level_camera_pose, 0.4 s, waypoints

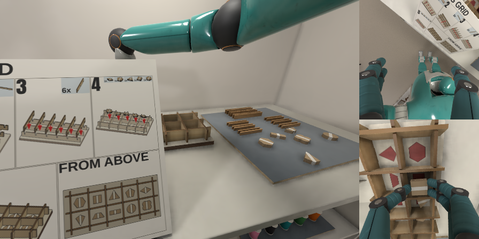R -166 188 428, 0 100 0, -20 0 98, 30, tips 0 -24 146, 12 23 146, -12 24 146. L -273 -191 -41, 0 100 0, 70 0 72, 126, tips 0 75 145, 12 -74 147, -12 -74 147. Base. Head -46 25. Camera 263, 0 42 91, 100 0 0
R459547357500600500480500598030t500500500i500500500m500500500 L432452240500600500570500572126t500500500i500500500m500500500 B500500500 E500500

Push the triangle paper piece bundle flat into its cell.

R459547357500600500480500598038t500496500i500504500m500503500
